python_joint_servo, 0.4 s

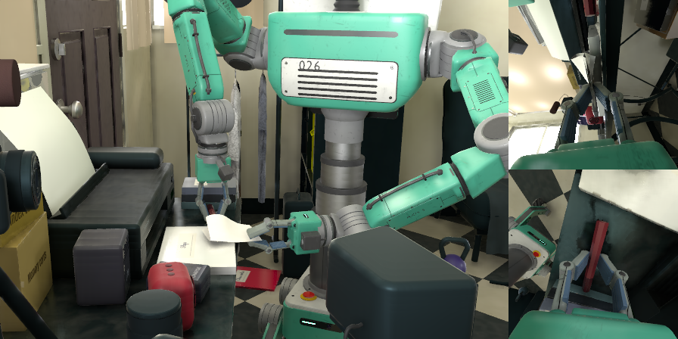R joints 123 4 22 105 -48 -28 21, 471 -174 13, 0 0 -100, 54 -84 0, 15. L joints 67 22 69 87 -75 36 -117, 569 -42 17, 59 -80 0, -8 -6 -100, 3. Torso joints 230. Base. Camera 1575 359 448, -90 -36 -26, -37 93 1
right.servo_j([2.144, 0.066, 0.381, 1.836, -0.830, -0.491, 0.358])
right.gripper.move(0.015)
left.servo_j([1.161, 0.391, 1.198, 1.516, -1.310, 0.629, -2.046])
left.gripper.move(0.003)
torso.move(0.230)
base.move(0.000, 0.000, 0.000)

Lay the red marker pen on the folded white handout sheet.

right.servo_j([2.253, 0.127, 0.442, 1.877, -0.803, -0.599, 0.336])
right.gripper.move(0.000)
left.servo_j([1.164, 0.394, 1.197, 1.530, -1.308, 0.627, -2.052])
left.gripper.move(0.000)
